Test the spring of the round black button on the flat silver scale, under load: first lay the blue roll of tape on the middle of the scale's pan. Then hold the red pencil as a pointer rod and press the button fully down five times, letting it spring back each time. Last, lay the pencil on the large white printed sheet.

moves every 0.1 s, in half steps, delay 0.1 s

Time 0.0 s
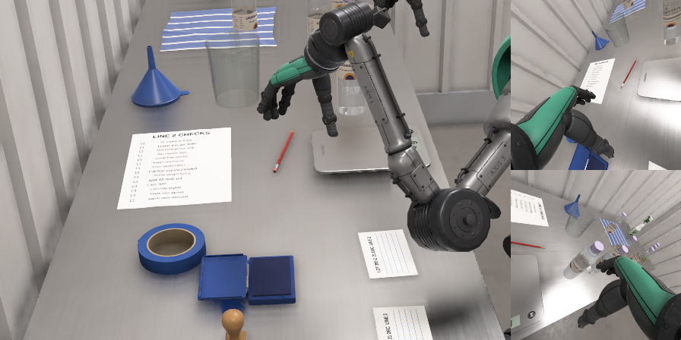C530 R560656654500600500430500571096t515488623i521606624m504606625r487607622l472604602e642619693 L509659563500600500570500429096t515512623i521394624m504394625r487393622l472396602e559680515

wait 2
R500502500
Re503492499 L500502500e509496499
Re504486500 Le514494497
Re505480498 Le519490497
Re505482498 Le520492498
R500502500e506476496 Le522488499
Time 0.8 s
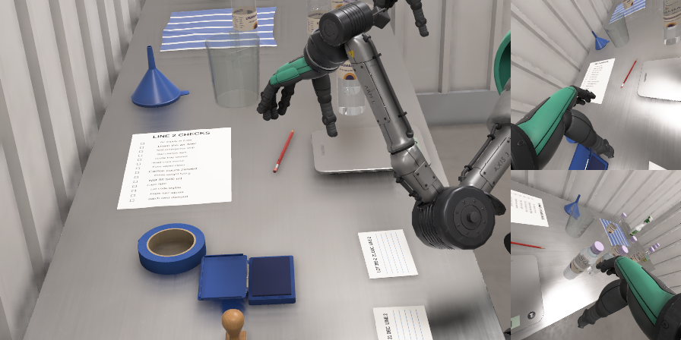C530 R560656654500600500430500571096t515488623i521606624m504606625r487607622l472604602e643617692 L509659563500600500570500429096t515512623i521394624m504394625r487393622l472396602e561679515

Re506474496 Le525486498
Re506474496 Le528484496
Re506472496 Le529482497
Re506472496 Le531480498
Re506470496 Le531478498
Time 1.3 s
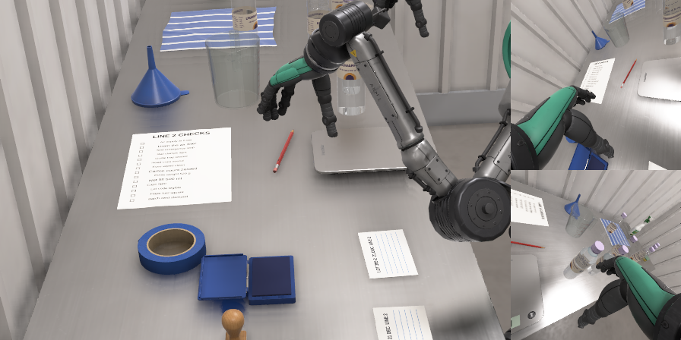C530 R560656654500600500430500571096t515488623i521606624m504606625r487607622l472604602e644610691 L509659563500600500570500429096t515512623i521394624m504394625r487393622l472396602e567675514

Re504470495 Le531478498
Re504470495 Le531478498
R502500501e504470495 Le529476497
Re504472495 Le529476499
Re502474494 Le527476498
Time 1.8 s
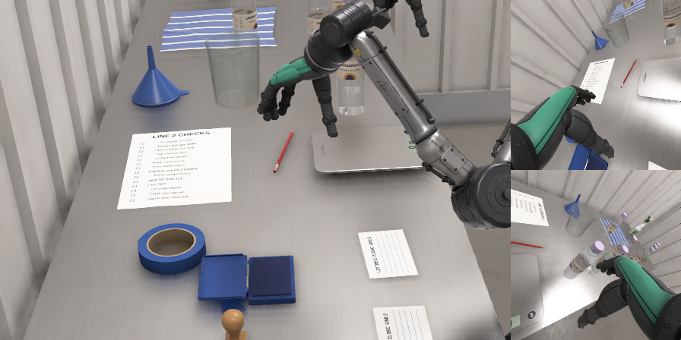C530 R560656654500600500430500571096t515488623i521606624m504606625r487607622l472604602e645602690 L509659563500600500570500429096t515512623i521394624m504394625r487393622l472396602e575669514

R500498500e500476496 L500498500e524478499
Re500480496 Le520480500
Re501484498 L500498500e515484500
Re501488498 Le513488501
R500498500 L502498501
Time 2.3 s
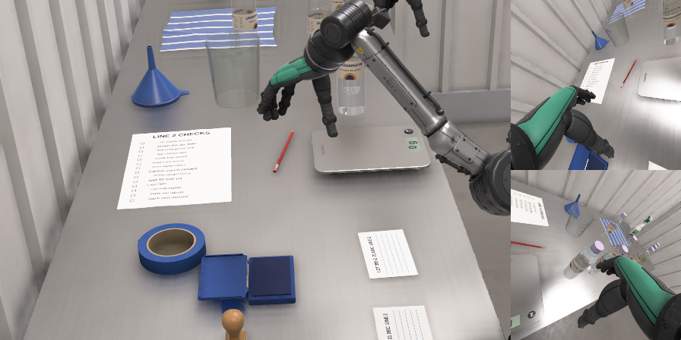C530 R560656654500600500429500571096t515488623i521606624m504606625r487607622l472604602e645597689 L509659563500600500570500429096t515512623i521394624m504394625r487393622l472396602e580664514

hold
hold
hold
hold
hold
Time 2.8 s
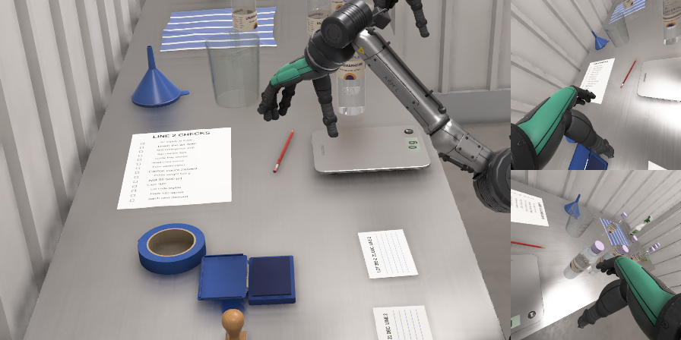C530 R560656654500600500430500571096t515488623i521606624m504606625r487607622l472604602e645596689 L509660563500600500570500429096t515512623i521394624m504394625r487393622l472396602e581663514

L489500495500496500500t500497501i500503501m500503500r500503500l500502501
L478506491499490497500t500493501i500507501m500508500r500508500l500505503
L461512484498482495500t500495501i500506501m500501500r500506500l500504502
L447518475498476495500t500490502i500505501m500503500r500507500l500505503
L433526469496470494500t500498500i500501500m500502500r500502500l500501500
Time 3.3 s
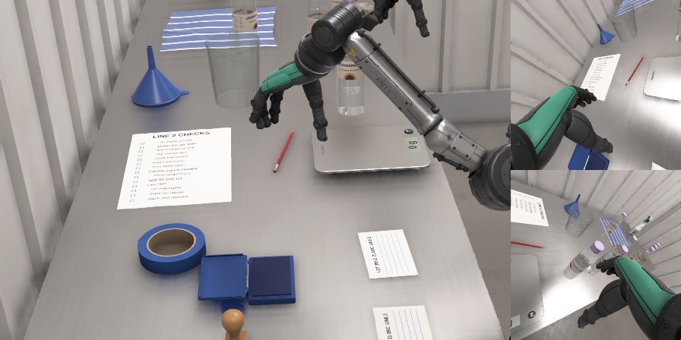C530 R560656654500600500430500571096t515488623i521606624m504606625r487607622l472604602e645596689 L504661561503600499576497435091t515506624i521401626m504398625r488400622l472401605e580662514

L423534467497464492500t500494500i500506500m500509500r500506500l500503501
L415538464495462491500t500492499i500510499m500512500r500510500l500507503
L412538462495460491500t500490500i500510500m500512500r500512500l501509504
L411538458495460491500t500490500i500511500m500512500r500512500l501512502
L414540457497460492500t500497500i500502500m500501500r500505500l500506501
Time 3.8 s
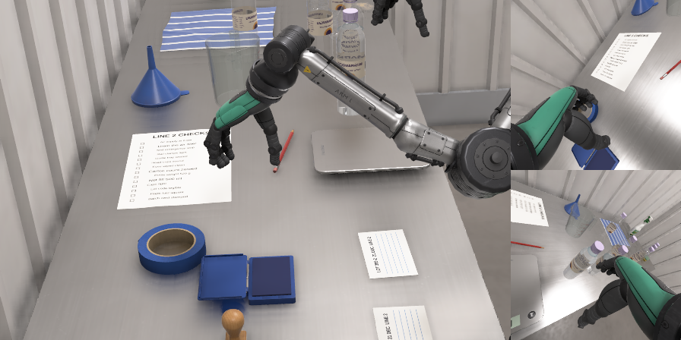C530 R560656654500600500430500571096t515488623i521606624m504606625r487607622l472604602e645596689 L484670552512599498592488462066t515494625i521413626m504412625r488413622l472410609e571657515

L414546457496462494500t500486499i500507499m500502499r500503500l500504500
L415552460496462494500t500499500i500503500m500504500r500504500
L429554463496466494500t500497500i500505500m500505500r500505500l500504500
L443554469495472496500t500498500i500504500m500505500r500505500l500504500
L464544483496482498500i500504500m500505500l500503500
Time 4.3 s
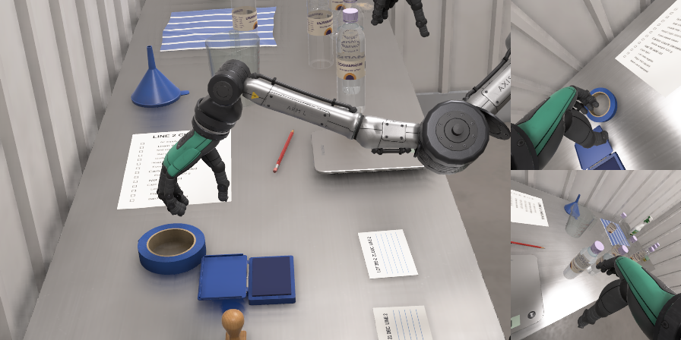C530 R560656654500600500430500571096t515488623i521606624m504606625r487607622l472604602e645596689 L464683541520598500598480493052t515486625i521421625m504419625r488421622l473418610e559649520

L480530491497490501500t500493499i500504500m500502500l500502500
L493516497499496502500t501481496i500510498m500505499
L498506499t500498500i500502500m500501500
Lt500506501i500497500
hold
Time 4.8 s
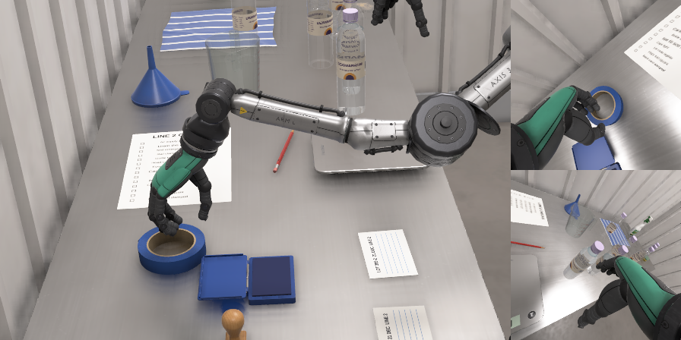C530 R560656654500600500430500571096t515488623i521606624m504606625r487607622l472604602e645596689 L460689539521598500598479500034t516475623i521428625m504424625r488423622l473421609e556647524

hold
L502508505
L505518509
L507530509
L508536508
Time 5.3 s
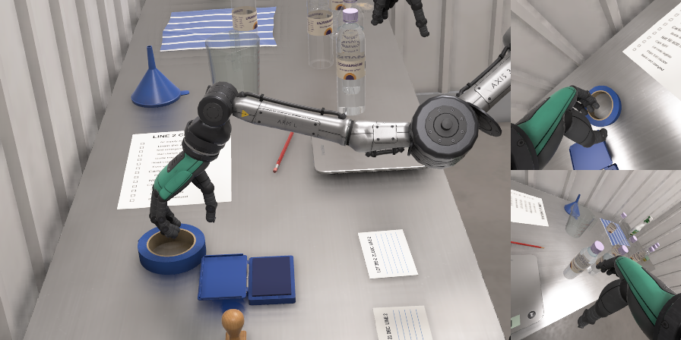C530 R560656654500600500430500571096t515488623i521606624m504606625r487607622l472604602e645596689 L461691540521598500598479500044t515482624i521424625m504423625r488423622l473421609e557648524

L506540507
L503540503
L503534503
L503526503
L501514503
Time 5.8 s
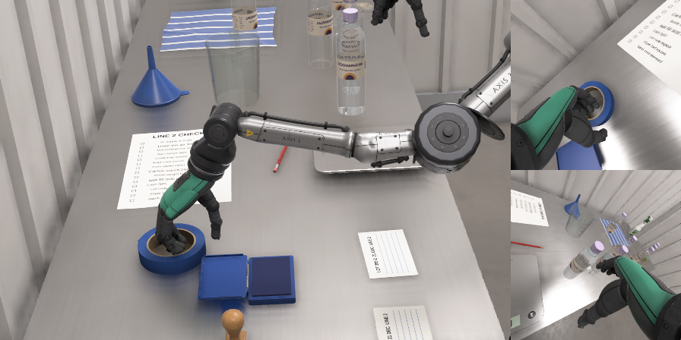C530 R560656654500600500430500571096t515488623i521606624m504606625r487607622l472604602e645596689 L462700542520598500598480500044t515482624i521424625m504423625r488423622l473421609e559652526

hold
hold
Lt500497500i500502500m500502500r500503500l500502500
Lt500495500i500504500m500505500r500505500l500504500
Lt500495500r500505500
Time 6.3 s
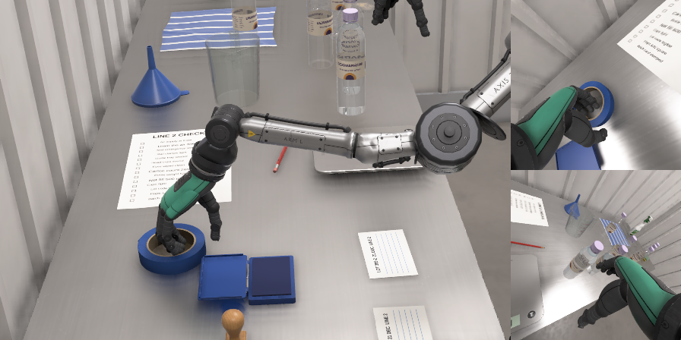C530 R560656654500600500430500571096t515488623i521606624m504606625r487607622l472604602e645596689 L461701542519598499598481500042t515481624i521425625m504424625r488425622l472422609e559652526

Lt500495500i500504500m500505500r500505500l501505500
Lt500496500i500504500m500504500r500505500l501505500
Lt500496500m500504500r500505500l501505500
Lt500496500i500503500m500505500r500505500l500505500
Lt499496500i500503500m500504500r500505500l500505500
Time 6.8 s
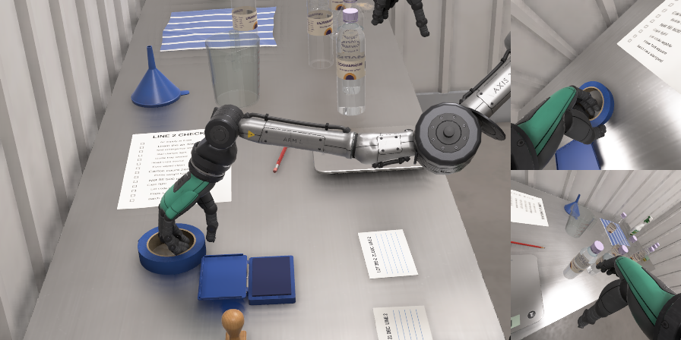C530 R560656654500600500430500571096t515488623i521606624m504606625r487607622l472604602e645596689 L461701542519598499598481500028t516474624i521431625m504432625r488433622l472426609e559652526

Lt499496500i500503500m500505500r500505500l500505500
Lt500496500i500503500m500505500r500500499l500505500
Lt500501500i500503500m500505500r500499500l500505500
Li500503500m500505500l500505500
L503502499i500503500m500505500l500505500
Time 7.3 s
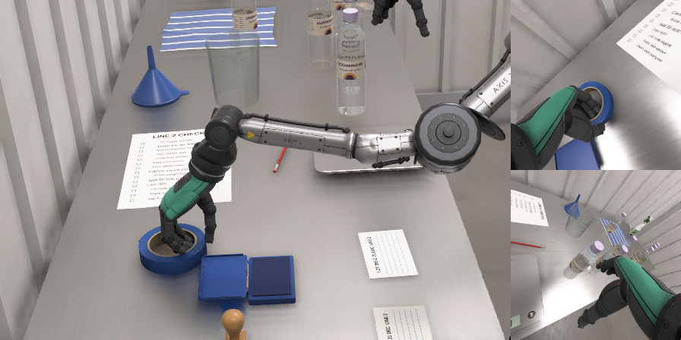C530 R560656654500600500430500571096t515488623i521606624m504606625r487607622l472604602e645596689 L461701542520598499598480499019t515471625i521436625m504440625r488435622l472434609e559652526

L501492498i500503500m500505500l500505500
L499478497i500503501m499500500l500505500
L499460497t500499500i500504501m500499500l500505500
L501452498i500505500l500505500
L503458499i500507500l500505500
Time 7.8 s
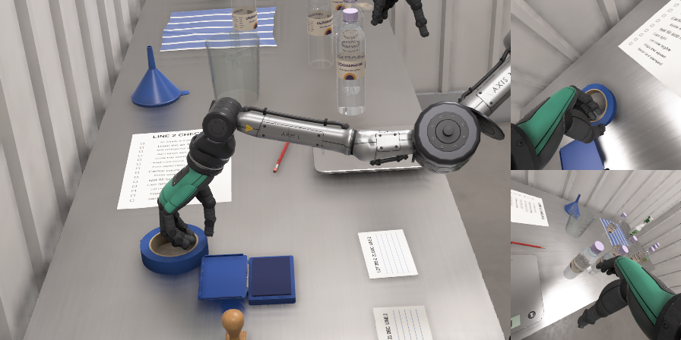C530 R560656654500600500430500571096t515488623i521606624m504606625r487607622l472604602e645596689 L461696541520598500598480500016t515472625i521441626m504442625r488435622l472442609e558651525

L502470501i500507500l500504500
L500484500i500506500
Lt501485497i500507497m500504499r500502499
Lt500496500i500502499m500503500r500503500
Lt500495500m500505500r500505500
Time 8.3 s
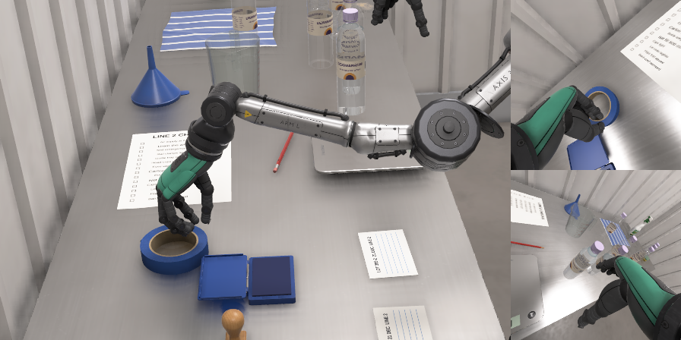C530 R560656654500600500430500571096t515488623i521606624m504606625r487607622l472604602e645596689 L462691541520598500598480500002t515465624i521452624m504444625r488436621l472447609e558649524

Lt500498501m500504500r500504500
L502500501499500502500t500504500i500488500m500492500r500499500l500490500
L504500502499500506500t500511500i500482500m500485500r500491500l500487500
L506504501501500513500t500516500i500476501m500481500l499482500
L507506499500500520500t500514500i500484500m500487500r500487500l500486501
